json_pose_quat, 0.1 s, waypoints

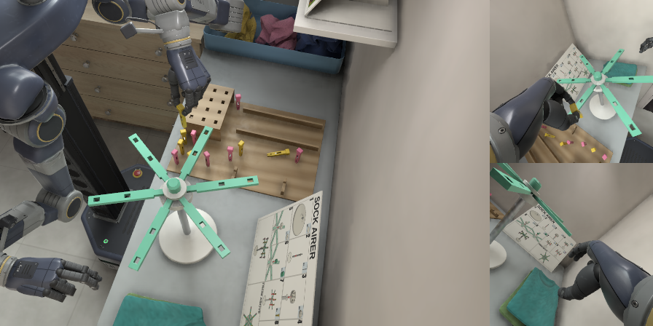R 255 -476 1049, 59 -2 -81, 80 21 57, 70, tips 15 4 125, 24 89 126, 6 89 125, -10 40 66, -21 39 60. L 360 -66 1209, -14 -21 -97, -82 58 0, 7, tips 15 -31 124, 16 -62 125, 6 -45 65, -10 -42 57, -22 -41 53. Base. Camera 623 -575 1893, -10 50 -86, 97 25 3
{"right": {"position": [0.255, -0.476, 1.049], "rotation": [0.246, 0.601, 0.738, 0.185], "gripper": 0.070, "thumb": [0.015, 0.004, 0.125], "index": [0.024, 0.089, 0.126], "middle": [0.006, 0.089, 0.125], "ring": [-0.010, 0.040, 0.066], "little": [-0.021, 0.039, 0.060]}, "left": {"position": [0.360, -0.066, 1.209], "rotation": [0.113, 0.456, -0.880, 0.060], "gripper": 0.007, "thumb": [0.015, -0.031, 0.124], "index": [0.016, -0.062, 0.125], "middle": [0.006, -0.045, 0.065], "ring": [-0.010, -0.042, 0.057], "little": [-0.022, -0.041, 0.053]}, "base": [0.000, 0.000, 0.000]}

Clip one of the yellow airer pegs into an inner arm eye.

{"right": {"rotation": [0.246, 0.599, 0.739, 0.185], "gripper": 0.071, "thumb": [0.015, 0.003, 0.124], "ring": [-0.010, 0.041, 0.065], "little": [-0.022, 0.040, 0.059]}, "left": {"position": [0.323, -0.125, 1.200], "rotation": [0.113, 0.455, -0.881, 0.065], "gripper": 0.000, "thumb": [0.016, -0.037, 0.122], "index": [0.016, -0.056, 0.123], "ring": [-0.010, -0.043, 0.057], "little": [-0.021, -0.041, 0.053]}, "base": [0.001, 0.000, 0.000]}
